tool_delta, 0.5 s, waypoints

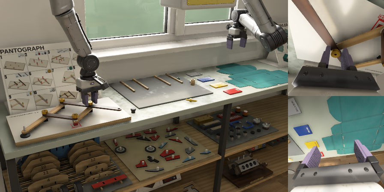R 548 411 1808, 0 100 0, 87 0 50, 94. L -219 528 1224, 0 100 0, -80 0 -60, 31. Base. Camera 600, 1 38 93, 100 -2 0

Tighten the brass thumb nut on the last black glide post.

R500500500 L500502500500500421469 B500500500
